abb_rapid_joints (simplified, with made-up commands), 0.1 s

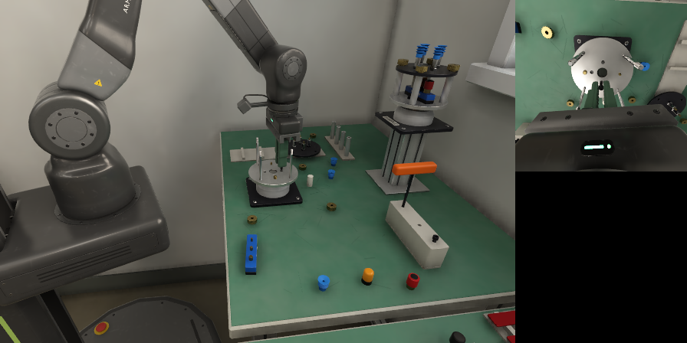R joints 1 37 104 1 39 -168, 468 -69 912, 1 1 -100, 23 97 1, 9. Torso joints 490. Base. Camera 119 -612 1259, 40 76 -51, 88 -47 -1
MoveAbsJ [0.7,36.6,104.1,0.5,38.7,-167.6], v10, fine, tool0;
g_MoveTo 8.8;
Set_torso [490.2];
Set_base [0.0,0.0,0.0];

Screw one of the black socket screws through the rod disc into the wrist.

MoveAbsJ [0.6,37.0,104.2,0.5,38.1,-167.6], v20, fine, tool0;
g_MoveTo 0.0;
